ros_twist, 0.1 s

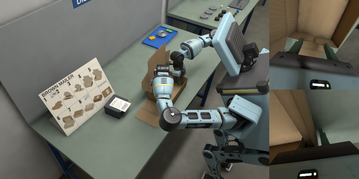R 494 -12 23, -25 -2 -97, 7 -100 0, 33. L 518 240 92, 2 0 -100, -100 -8 -2, 72. Base. Camera 82 1071 1102, 42 -55 -72, -81 -59 -2

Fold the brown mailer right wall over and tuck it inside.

right_twist: {linear: {x: 0.048, y: 0.018, z: 0.204}, angular: {x: 0.00, y: 0.00, z: 0.00}}
right_gripper: {position: 0.033}
left_twist: {linear: {x: -0.019, y: 0.053, z: 0.138}, angular: {x: 0.00, y: 0.02, z: 0.46}}
left_gripper: {position: 0.070}
cmd_vel: {linear: {x: 0.000, y: 0.000}, angular: {z: 0.00}}
